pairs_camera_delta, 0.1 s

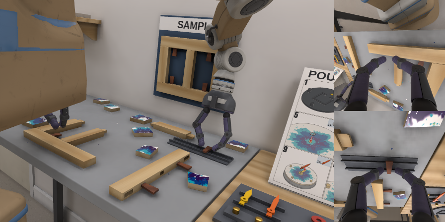R 116 91 715, -22 97 10, 82 24 -52, 24, tips 0 -21 146, 0 20 147. L -267 28 634, 25 97 3, -79 18 59, 13, tips 0 15 146, 0 -15 147. Base. Camera 1125, 10 -95 -28

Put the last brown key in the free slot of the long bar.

R: position x=-1 y=+10 z=+3 rotation rx=+0.2 ry=+0.0 rz=+0.0 thumb thumb_x=+0 thumb_y=+0 thumb_z=+0 index index_x=+0 index_y=+0 index_z=+0 | L: position x=+0 y=+0 z=+0 grip=-8 thumb thumb_x=+0 thumb_y=-3 thumb_z=+0 index index_x=+0 index_y=+4 index_z=-1 | base forward=+0 left=+0 turn_left=+0.0
